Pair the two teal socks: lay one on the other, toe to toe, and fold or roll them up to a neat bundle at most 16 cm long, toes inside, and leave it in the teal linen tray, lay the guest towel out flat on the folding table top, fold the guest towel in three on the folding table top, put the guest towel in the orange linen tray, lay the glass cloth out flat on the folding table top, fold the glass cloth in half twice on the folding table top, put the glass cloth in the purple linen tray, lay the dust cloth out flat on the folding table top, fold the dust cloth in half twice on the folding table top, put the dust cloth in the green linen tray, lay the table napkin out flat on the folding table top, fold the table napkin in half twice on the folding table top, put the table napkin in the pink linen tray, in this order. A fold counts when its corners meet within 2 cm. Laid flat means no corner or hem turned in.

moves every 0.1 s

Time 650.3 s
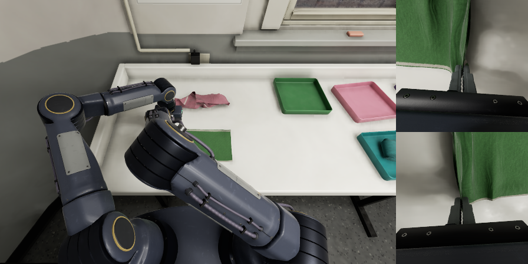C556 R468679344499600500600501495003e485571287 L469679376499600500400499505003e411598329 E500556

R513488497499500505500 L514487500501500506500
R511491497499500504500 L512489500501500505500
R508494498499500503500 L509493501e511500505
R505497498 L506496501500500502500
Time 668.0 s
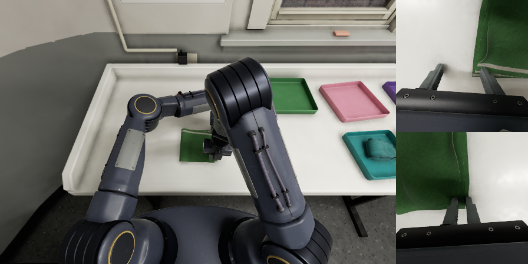C556 R515688341490600503599510496015e516558308 L526687375500600498400500505070e459609339 E500556

hold
R502501499500500500497
R500500498
hold
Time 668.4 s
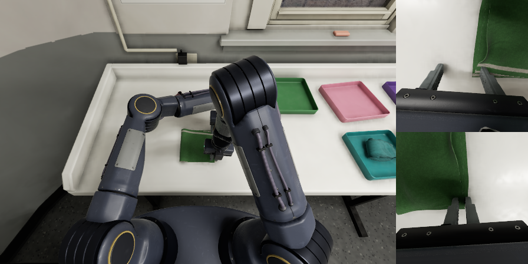C556 R516688341489599503599511495012e517558309 L526687375500600498400500505070e459609339 E500556

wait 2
R500501499
R500502499499500500505
hold
R500502498500500500500
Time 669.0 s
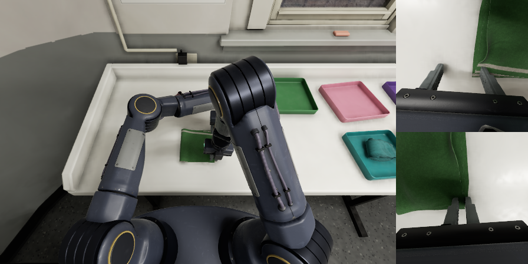C556 R516688341489599502599511495012e517558309 L526687375500600498400500505070e459609339 E500556

hold
R500502499500500500504
R500502499500500500497
hold
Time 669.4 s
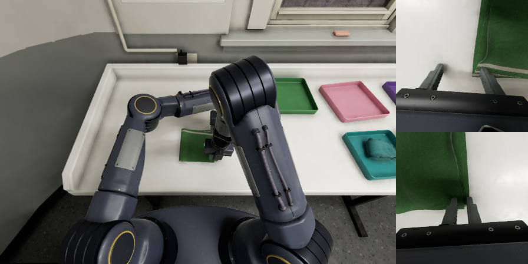C556 R516688341489599503599511495017e517558309 L526687375500600498400500505070e459609339 E500556

hold
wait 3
L500500499
L500501498
L500502497
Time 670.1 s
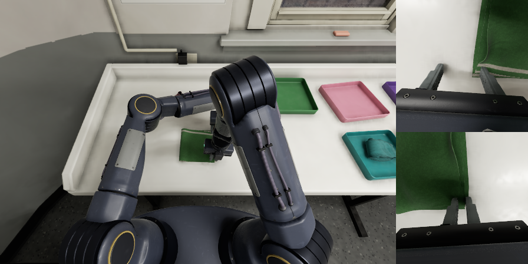C556 R516688341489599503599511495014e517558309 L526687375500600498400500505070e459609339 E500556

L499502497
hold
hold
L500501499
L500500500
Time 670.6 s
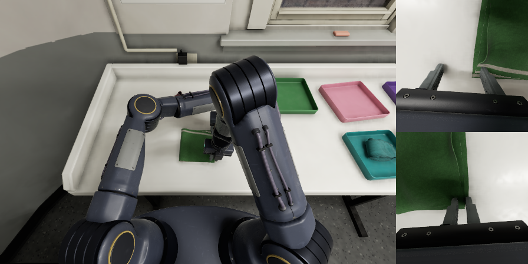C556 R516688341489599503599511495014e517558309 L526688374500600498400500505069e459609339 E500556

L500500502
L500500503
L500500503
L500500503
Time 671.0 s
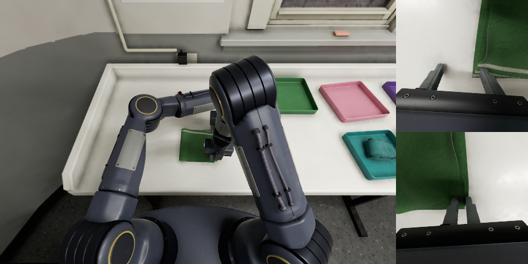C556 R516688341489599503599511495014e517558309 L526688376500600498400500504070e460610339 E500556

L500500503
L500500503
L500500502
L500500501
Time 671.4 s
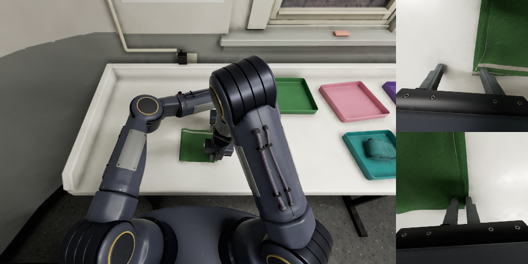C556 R516688341489599503599511495014e517558309 L526688377500600498400500504070e460610339 E500556

hold
L500500500
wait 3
R500496498500500500503 L500494500
R500490498499499500519 L500488500
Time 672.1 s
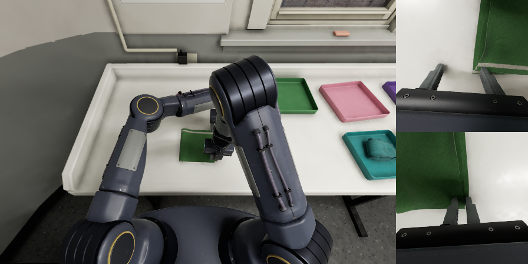C556 R516687341489599503599511495014e517557309 L526687377500600498400500504070e460610339 E500556

R499483499499499498500 L499482499
R497478499499498496531 L496479498
R494477499499497494500 L490477499
R492479499499497493513 L486479500
